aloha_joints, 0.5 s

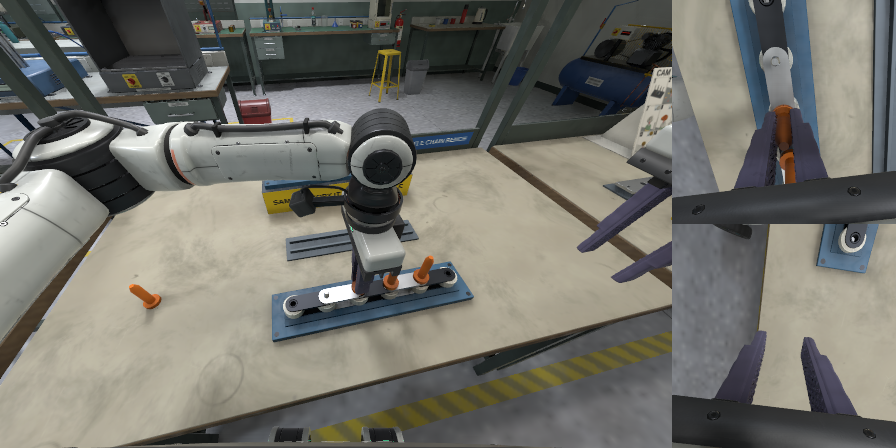R joints 107 82 -81 118 -75 112 -63, 335 -387 187, 0 0 -100, 98 20 0, 40. L joints 92 6 -86 101 93 -94 16, 357 -44 83, 0 0 -100, 98 21 0, 15. Torso joints 332. Base. Camera 150 0 451, 69 0 -72, 0 -100 0
[1.607, 0.113, -1.494, 1.757, 1.623, -1.642, 0.284, 0.12, 1.875, 1.434, -1.407, 2.056, -1.303, 1.957, -1.099, 0.31, 0.332, 0.000, 0.000, 0.000]

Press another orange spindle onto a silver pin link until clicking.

[1.592, 0.115, -1.507, 1.763, 1.605, -1.630, 0.288, 0.05, 1.875, 1.434, -1.408, 2.055, -1.303, 1.957, -1.099, 0.31, 0.332, 0.000, 0.000, 0.000]
